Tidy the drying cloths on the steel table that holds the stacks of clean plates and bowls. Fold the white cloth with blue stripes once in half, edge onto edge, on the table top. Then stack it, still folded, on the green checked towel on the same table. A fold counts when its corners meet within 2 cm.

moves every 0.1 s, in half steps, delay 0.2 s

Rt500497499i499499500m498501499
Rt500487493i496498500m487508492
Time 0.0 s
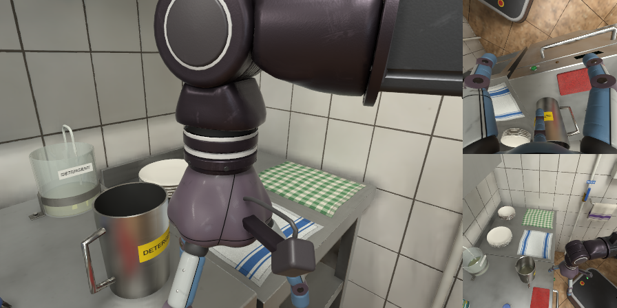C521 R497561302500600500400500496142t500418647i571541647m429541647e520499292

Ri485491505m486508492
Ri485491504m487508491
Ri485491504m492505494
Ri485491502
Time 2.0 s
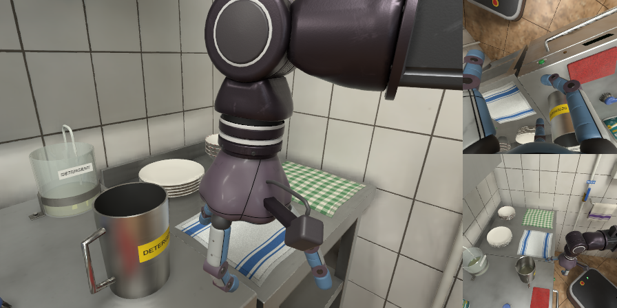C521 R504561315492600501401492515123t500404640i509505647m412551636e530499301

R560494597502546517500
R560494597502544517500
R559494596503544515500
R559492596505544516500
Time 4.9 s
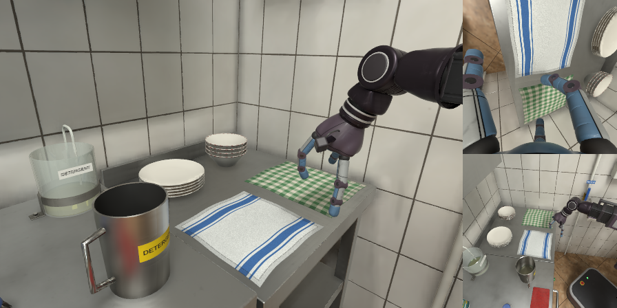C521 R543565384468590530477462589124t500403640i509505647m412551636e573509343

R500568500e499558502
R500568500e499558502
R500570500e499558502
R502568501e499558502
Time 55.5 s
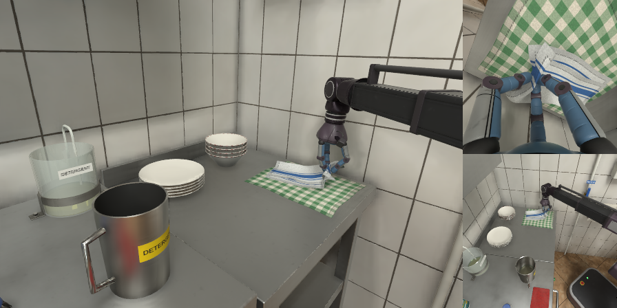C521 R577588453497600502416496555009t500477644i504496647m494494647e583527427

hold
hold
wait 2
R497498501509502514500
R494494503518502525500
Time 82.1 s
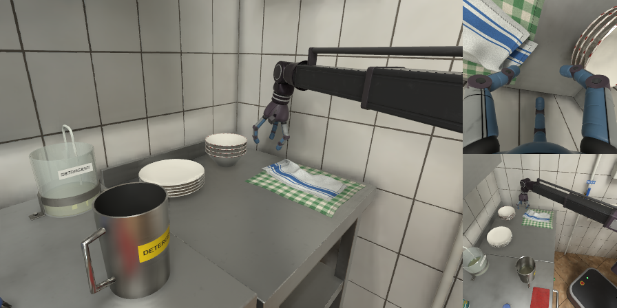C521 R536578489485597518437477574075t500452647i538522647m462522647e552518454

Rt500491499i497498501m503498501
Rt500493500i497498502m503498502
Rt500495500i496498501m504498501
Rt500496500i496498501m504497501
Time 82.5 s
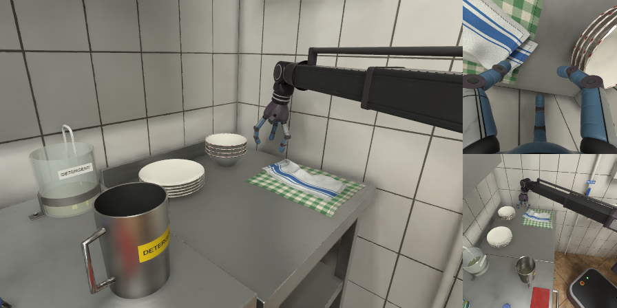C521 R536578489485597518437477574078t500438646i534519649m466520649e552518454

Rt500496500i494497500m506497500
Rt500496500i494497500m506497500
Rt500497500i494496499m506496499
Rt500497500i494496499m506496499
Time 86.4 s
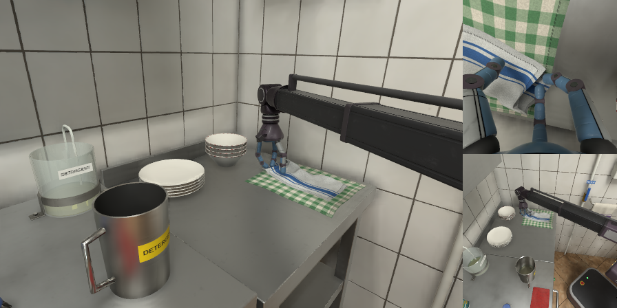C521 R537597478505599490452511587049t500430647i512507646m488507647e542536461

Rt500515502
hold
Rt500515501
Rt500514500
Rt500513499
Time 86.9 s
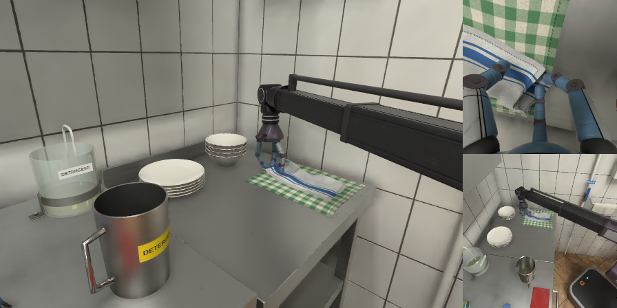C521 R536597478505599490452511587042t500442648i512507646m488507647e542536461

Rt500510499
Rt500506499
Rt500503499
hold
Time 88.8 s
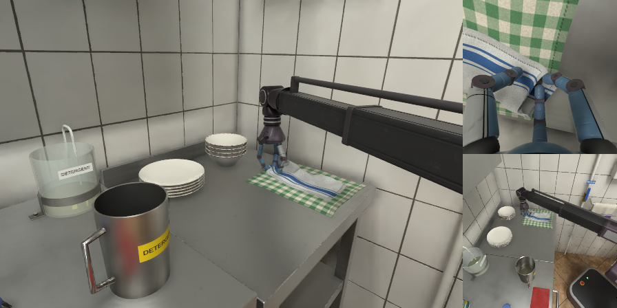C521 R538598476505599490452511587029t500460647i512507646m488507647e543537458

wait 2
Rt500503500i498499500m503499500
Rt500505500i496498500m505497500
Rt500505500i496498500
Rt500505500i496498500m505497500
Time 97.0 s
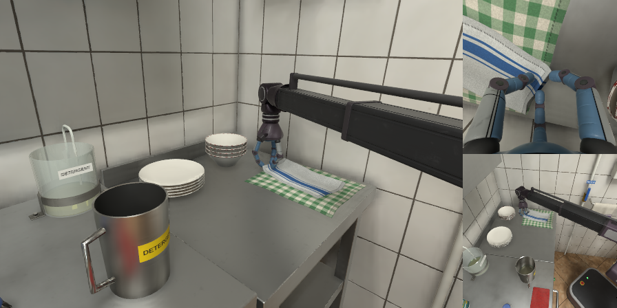C521 R536596481503600495445506583033t500481646i523513646m477513646e542535460

hold
hold
hold
hold
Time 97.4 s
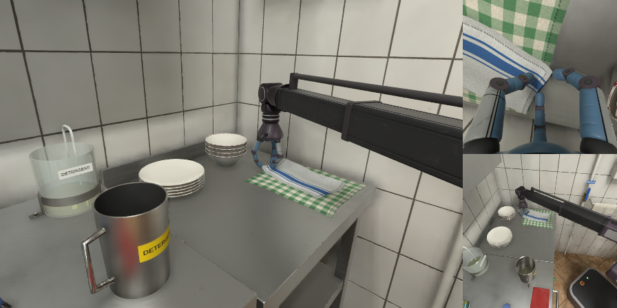C521 R536596481503600495445506583041t500481646i529517646m472516646e542535460

hold
R496500507504500502500
R494500512509500505500
R492500516511500506500
R492500516512500506500
R494500512
hold
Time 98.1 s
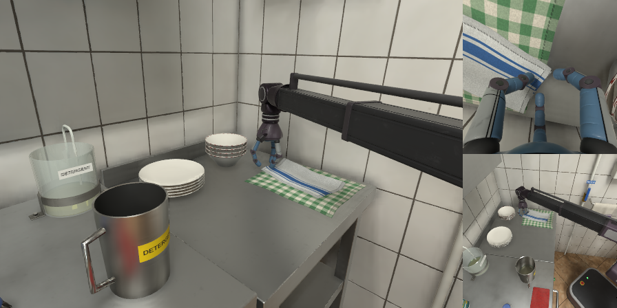C521 R535596482501600498445502583041t500481646i529517646m471517646e542535460

hold
hold
hold
R500496500
R500484500e502484501
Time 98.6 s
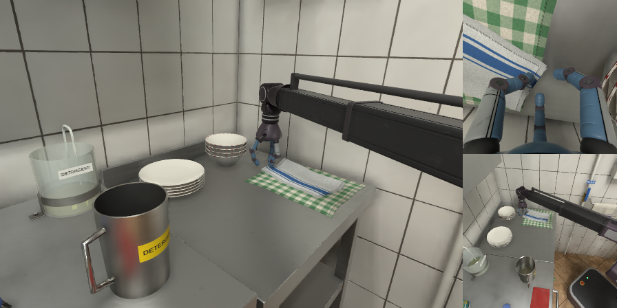C521 R534596484499600502445498583041t500481646i529517646m471517646e543535459

R500466500e502466501
R502448501e502452501
R502432501e502444501
R500430500e503442499
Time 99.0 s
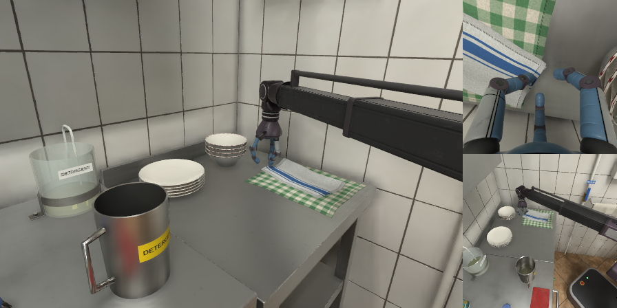C521 R534593484499600502445498583041t500481646i529517646m471517646e543533459

R500428500e501442498
R500428500e501442498
R500434500e500442500
R500446500e500446500
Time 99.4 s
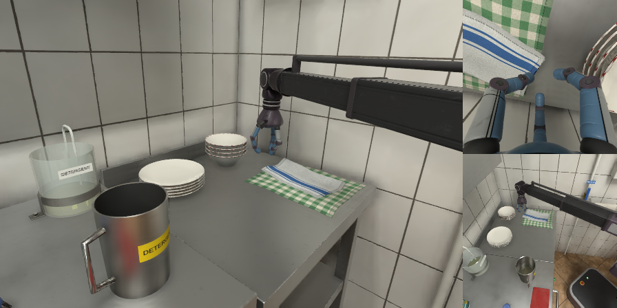C521 R534583484499600502445498583041t500481646i529517646m471517646e543523459

R500464500e500464500
hold
hold
hold
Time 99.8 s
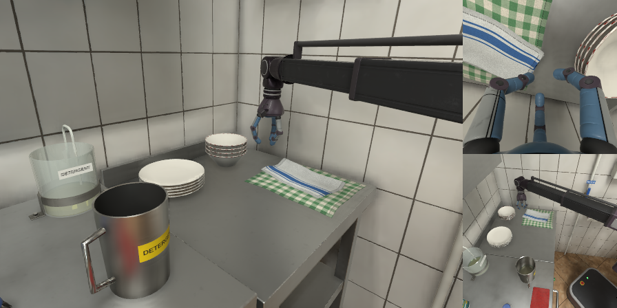C521 R534575484499600502445498583041t500481646i529517646m471517646e543514459

R525500461t500489500i497498500m503498500
R548500419t500484500i502501500m498501500
R568500386t500481500i507504500m493504500
R573498376t500482500i512507500m488507500
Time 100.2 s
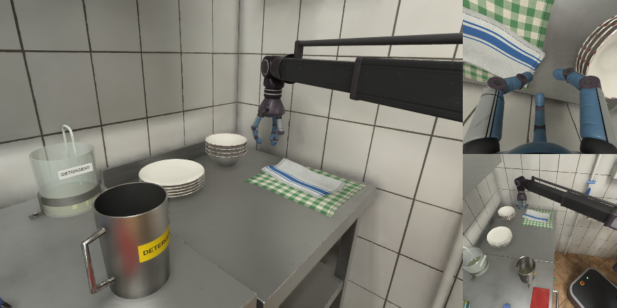C521 R537575479499600502445498583046t500472647i528516646m472516646e546514454

R573500376t500482500i515508500m485509500
R575500377t500483500i516509500m484509500
R575500377t500483500i516509500m484509500
R575500377t500483500i516509500m484509500
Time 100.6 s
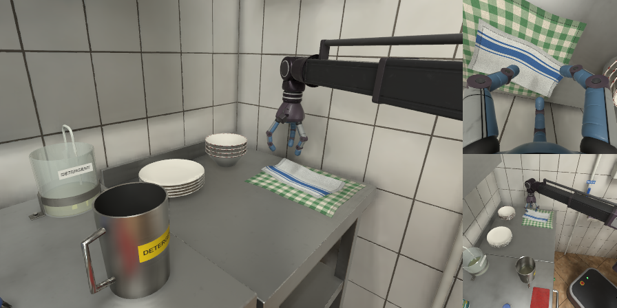C521 R550575459499600502445498583086t500448647i544525647m456525647e558513434

R574500378t500483500i516509500m484509500
R572500378t500484500i516509500m484509500
R575500377t500487500i512507500m488507500
R575500377
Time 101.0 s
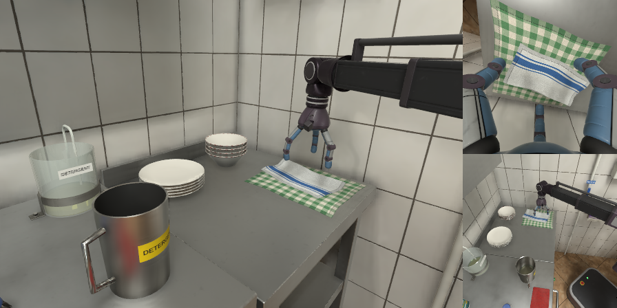C521 R563575439499600502445498583132t500426647i564537647m436537647e570513413

R575500377t500496500
R573500376
R575500377
R570500383
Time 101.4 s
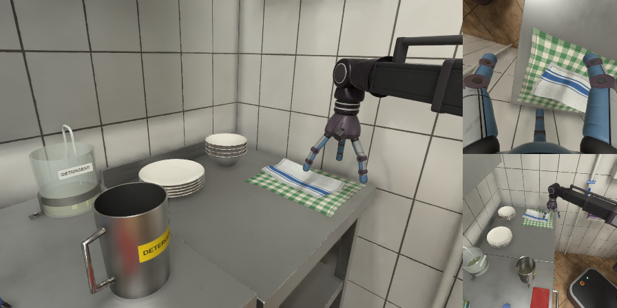C521 R574575421499600502445498583142t500418647i571541647m429541647e579513398

R550500416
hold
hold
hold
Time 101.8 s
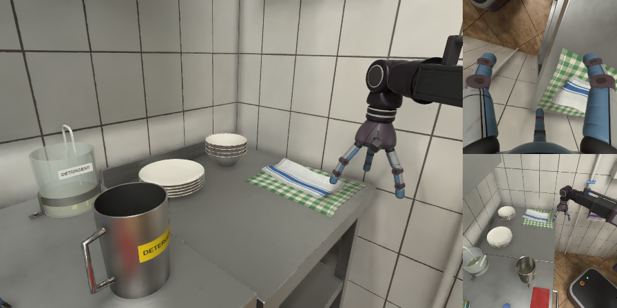C521 R585575403499600502445498583142t500417647i571541647m429541647e590513377

R500500500
hold
Rt500495497i501501499m500500499
Rt500508503i492496503m508496503
Rt500510504
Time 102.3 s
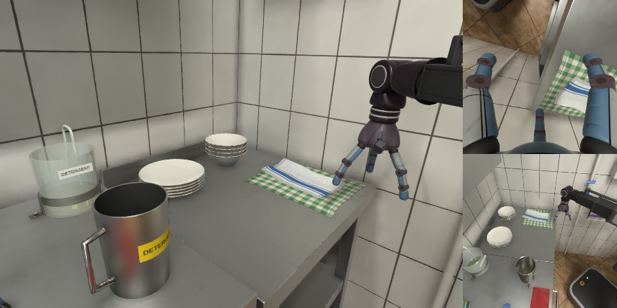C521 R585575403499600502445498583142t500416646i571541647m429541647e590513377

Rt500510504i493496503m508496503
Ri492495502m508495502
Rt500502500i492495502m508495502
Rt500502500i492495502m508495502
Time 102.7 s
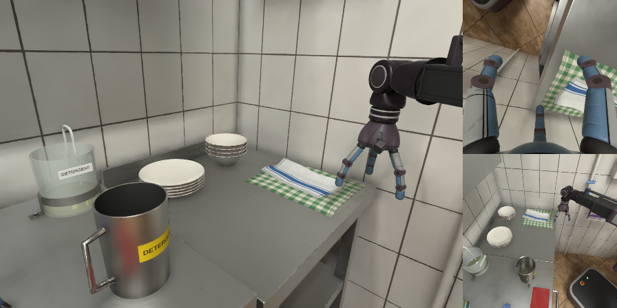C521 R585575403499600502445498583131t500426650i563537650m437536650e590513377

Rt500503501i492495502m508496502
Rt500504501i492496501m508496501
Rt500504501i492496501m508495501
Ri492496501m508495501
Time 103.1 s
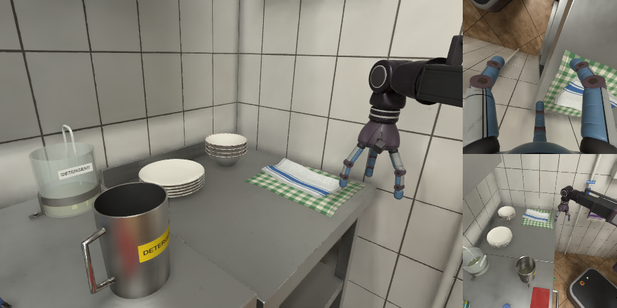C521 R585575403499600502445498583113t500429651i553531652m447531652e590513377

Rt500502500i493495500m508495500
Rt500502500i494496500
Rt500502500m504498500
R500502500t500502500i496498500m504498500
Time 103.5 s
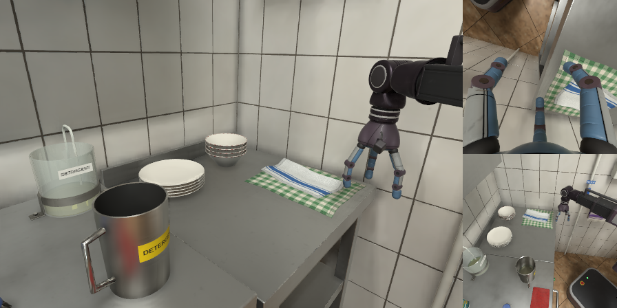C521 R585575403499600502445498583096t500433651i544526653m457525653e590513377

R500510500t500503500e501510498
R500526500t500504500e501526498
R500544500t500504500i498499499m501499499e500542500
R500560500t500504500m501499499e500554500
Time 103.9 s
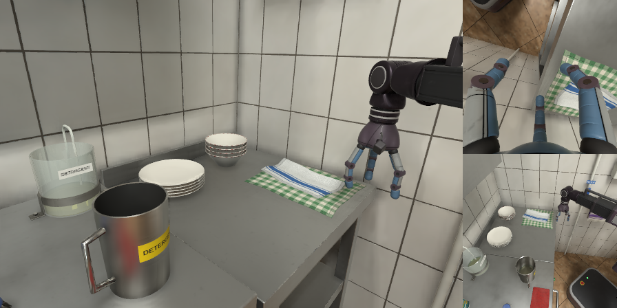C521 R585576403499600502445498583088t500436651i540523653m461523653e590514377

R500566500t500504499i498499499m501499499e500558500
R500562500t500504499i498499499m502499499e500558500
R500552500t500504499i498499499m502499499e501552498
Rt500506499i498499499m503499499
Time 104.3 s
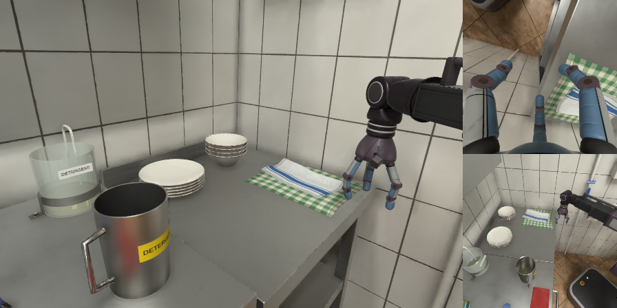C521 R585586403499600502445498583080t500442651i537522652m463521651e590524377

Rt500506499i497498499m503498499
Rt500506499
Rt500506499i497498499m502498499
Rt500505499m502499499
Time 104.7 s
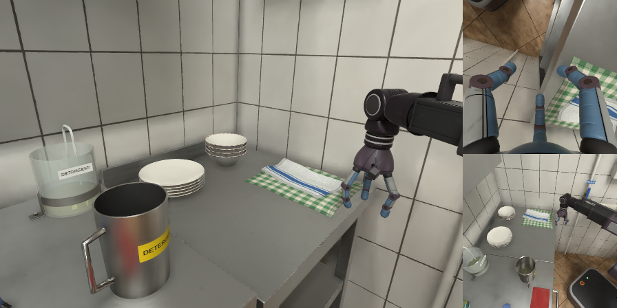C521 R585590403499600502445498583070t500450649i534520650m466520650e590528377

Rt500505499i498499499m502499499
Rt500504499i498499499m502499499
R502500510500508500500t500504499i498499499m502499499
R502500526500524500500t500503499i498499499m502499499
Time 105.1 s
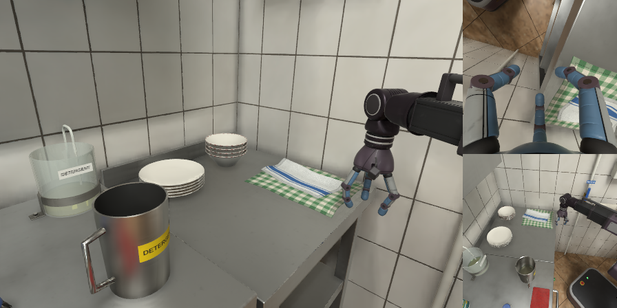C521 R585590403499600502445498583063t500455648i532518649m468518649e590528377

R505500543500538500500i498499499m502499499
R505500552499546502500i498499499m502499499
R506500555499550502500i498499499m502499499
R506500555499550502500i498499499
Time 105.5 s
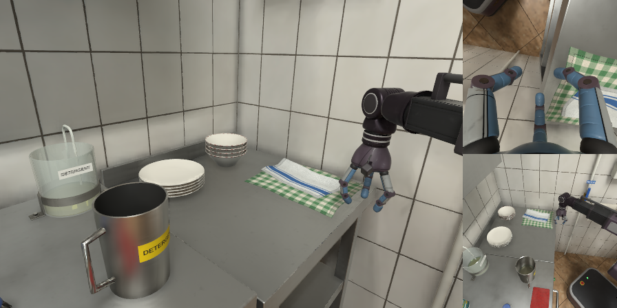C521 R586590408500600502460498592057t500459647i530517648m471517648e591528383

R506500555500550500500
R506500555500550500500
R506500555498550499500
R506500555498550499500
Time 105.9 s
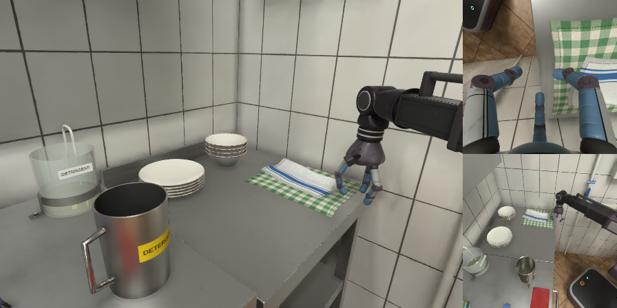C521 R586590418499600502488498599055t500459647i528516647m472516647e591528392

R506500555500550500500
R506500555500550500500
R506500555500550500500
R505500556500550500500
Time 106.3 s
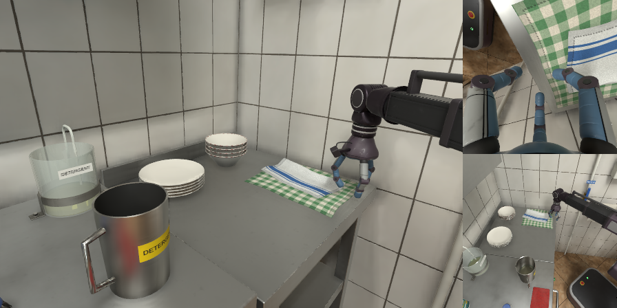C521 R587590427500600501517499599055t500459647i528516647m472516647e591528401

R505500556500550500500
R506500555500550500500
R506500555499550502500
R506500555499550502500
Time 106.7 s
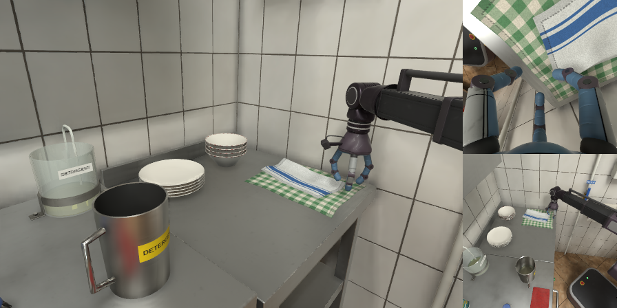C521 R588590436500600501544499590055t500459647i528516647m472516647e591528411

R506500555500550500500
R506500555500550500500
R506500546500540500500
R503500529500526500500
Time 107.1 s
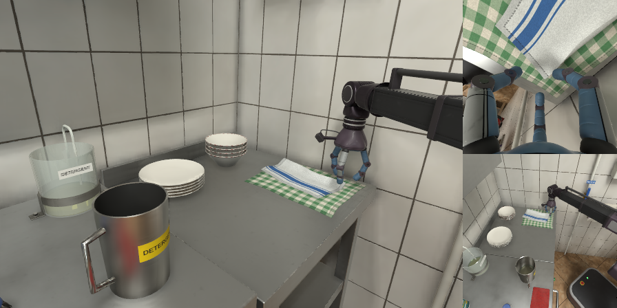C521 R588590445500600500568500573055t500459647i528516647m472516647e592528420

hold
hold
hold
hold
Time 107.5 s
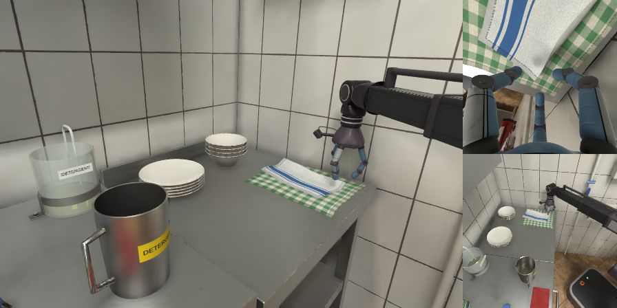C521 R589590448500600500576500565055t500459647i528516647m472516647e592528424

R500500509
R502500514
R503500515
hold
R501500503
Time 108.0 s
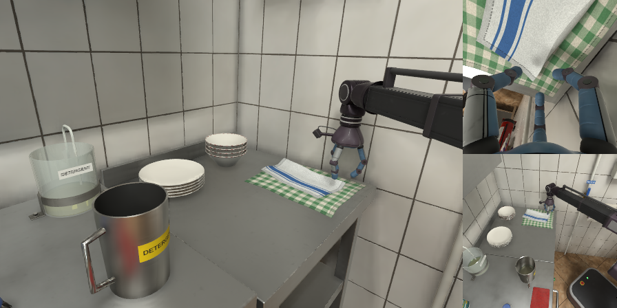C521 R589590450500600500576500565055t500459647i528516647m472516647e592528425

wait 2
R500506500
R500518500e500518500
R500534500e500534500
R500542500e500542500
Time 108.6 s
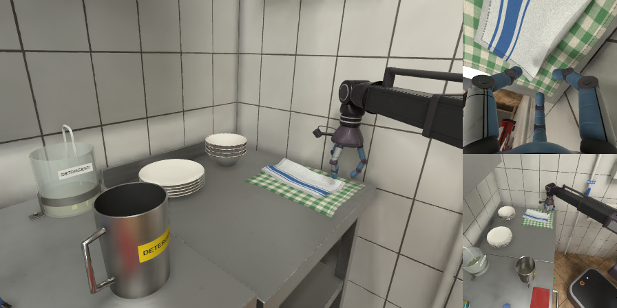C521 R589590451500600500576500565055t500459647i528516647m472516647e592528426

R500538500e500538500
R500524500e500524500
hold
hold
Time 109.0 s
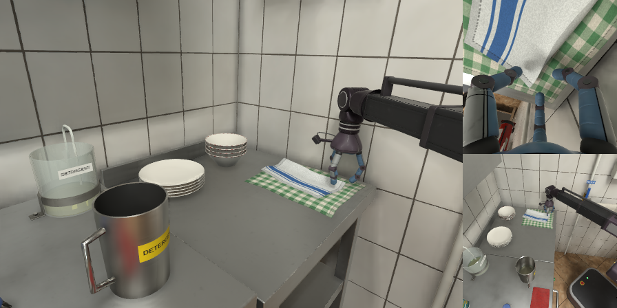C521 R589596451500600500576500565055t500459647i528516647m472516647e592534426

hold
Rt500504500i496498500m504498500
Rt500506500i495497500m506497500
Rt500506500i495497500
Rt500506499i495497499m506497499
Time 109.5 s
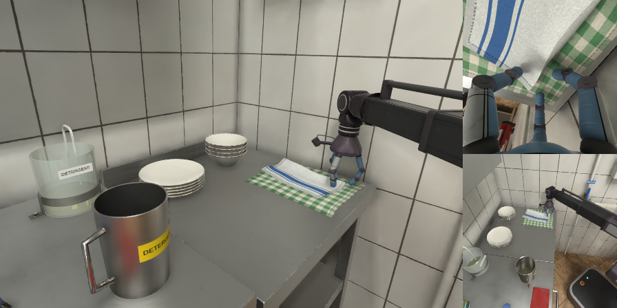C521 R589597451500600500576500565048t500462647i525515647m475515647e592536426

Rt500506499i495497499m505497499
Rt500506500i495497500m505497500
Ri496498500m504497500
Rt500504500i496498500m504497500
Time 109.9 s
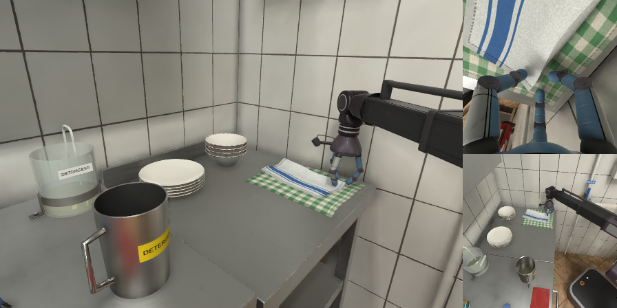C521 R589597451500600500576500565036t500469646i520512646m480512646e592536426

Rt500505500i495497500m505497500
Rt500505500m505497500
Rt500505500i496497500m505497500
Rt500505500i495497500m505497500
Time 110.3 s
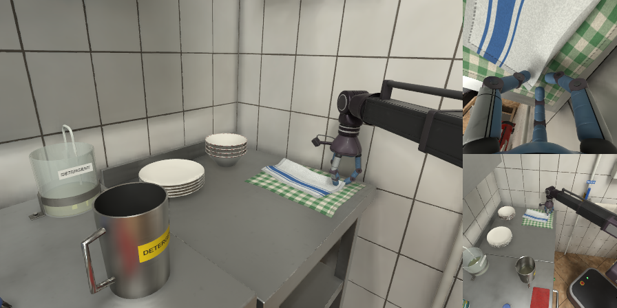C521 R589597451500600500576500565024t500475647i515509647m485508647e592536426

Rt500505500i495497500m505497500
Rt500505500i495497500m505497500
Rt500505500i495497500m505497500
Rt500505500i495497500m505497500
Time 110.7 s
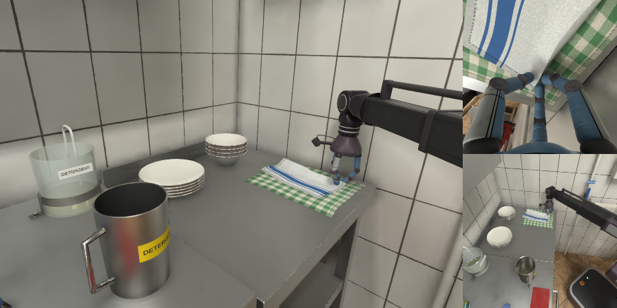C521 R589597451500600500576500565010t500482647i509505647m492505647e592536426

Rt500505500i495497499m506497499
Rt500505500i494497499m507497499
Rt500506500i493497499
Rt500507499
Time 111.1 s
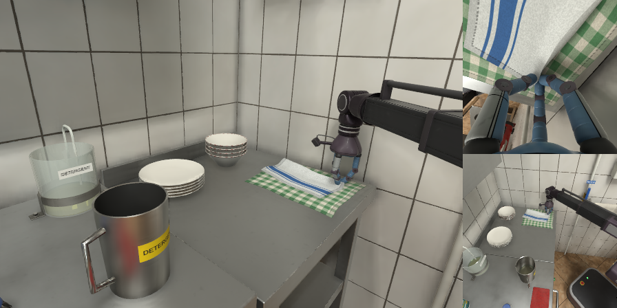C521 R589597451500600500576500565002t500486647i506503648m494503648e592536426

Rt500505498i494497497m507495496
Rt500509496i489493493m512492493
Rt500512494i485490490m517490489
Rt500513493i483490489m518490488
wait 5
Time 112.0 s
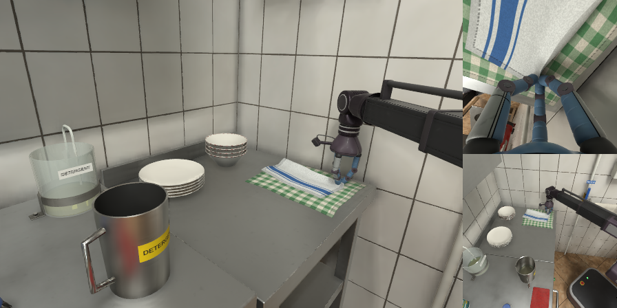C521 R589597451500600500576500565000t500488648i505503649m495503649e592536426

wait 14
R500492500e500492500
R500484500e500484500
R500482500e500482500
Rm517490489
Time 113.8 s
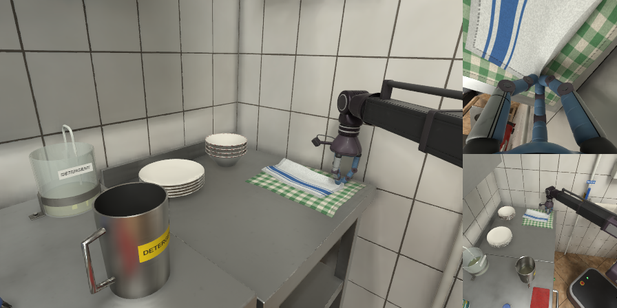C521 R589597451500600500576500565000t500488648i505503649m495503649e592535426

hold
hold
hold
R503500504
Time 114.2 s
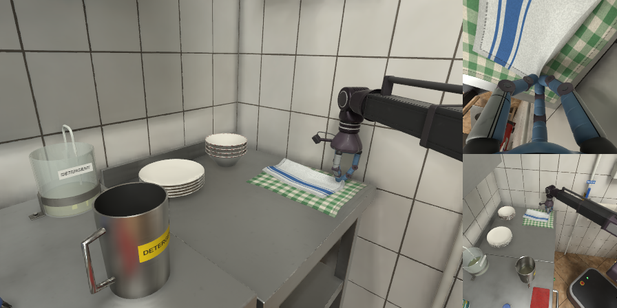C521 R589595451500600500576500565000t500488648i505503649m495503649e592533426

R505500507
R506500510
R506500510
hold
R503500504
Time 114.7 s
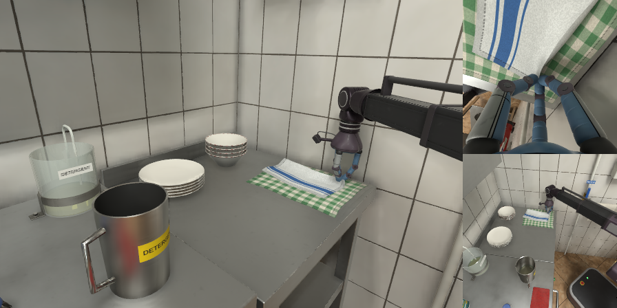C521 R590595452500600500576500565000t500488648i505503649m495503649e593533427

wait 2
Rt500497499i502502500m498502500
hold
Rt500497499m498502500
Rt500496500i502502500m498502500
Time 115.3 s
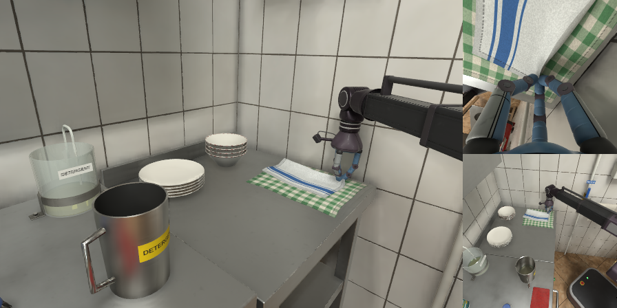C521 R590595452500600500576500565001t500487648i505503649m494503649e593533427

Ri503501500m497502500
Ri503501500
Ri503501500m497501500
Ri502502500m497501500
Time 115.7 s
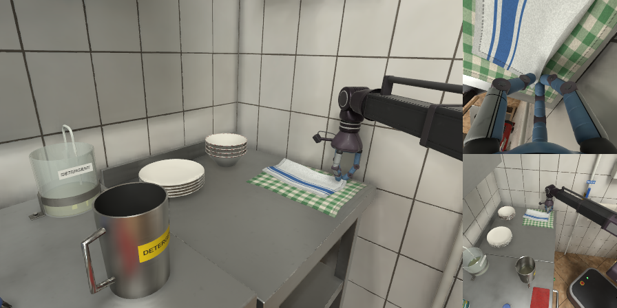C521 R590595452500600500576500565010t500483647i509505649m491506649e593533427

Ri502502500m497501500
Ri502502500m498502500
Ri503501500m498502500
Ri503501500m498502500
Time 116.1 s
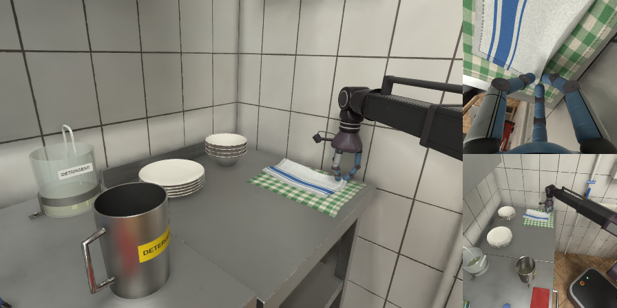C521 R590595452500600500576500565014t500483647i511507649m488507649e593533427

Ri503501500m497501500
Ri503502500m497501500
R500494500m497501500
R500482500i502502500m498502500e502482501
